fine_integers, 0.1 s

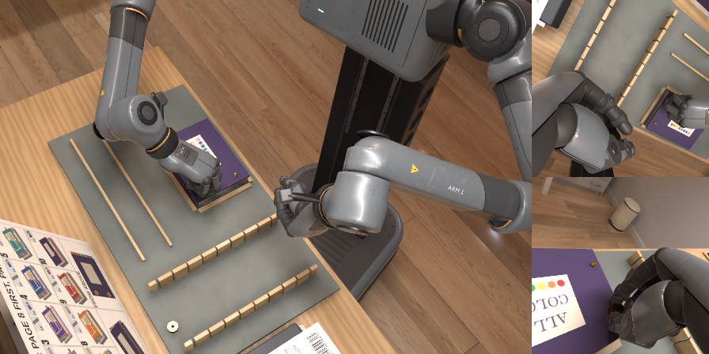R 425 -113 58, -2 6 -100, -37 93 6, 0, tips 19 42 122, 25 64 126, 6 51 122, -14 43 56. L 432 84 257, -50 -79 -36, -34 -20 92, 5, tips 17 -36 124, 24 -58 124, 6 -58 124, -14 -58 121. Camera 903 357 1091, -47 -31 -83, -63 77 6
42518,-11299,5829,5836,-30775,-961,0,1864,4158,12167,2499,6368,12586,560,5076,12201,-1356,4286,5646,43187,8408,25732,18145,-7023,-2531,542,1674,-3581,12355,2446,-5762,12427,560,-5786,12447,-1354,-5792,12128

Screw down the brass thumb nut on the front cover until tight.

42498,-11066,5615,5697,-30774,-992,1763,1711,2794,12321,2548,6708,12433,560,6477,12397,-1355,4124,6263,43197,8473,25718,18137,-7021,-2528,545,1735,-3645,12322,2430,-5703,12448,560,-5804,12455,-1390,-5783,12131
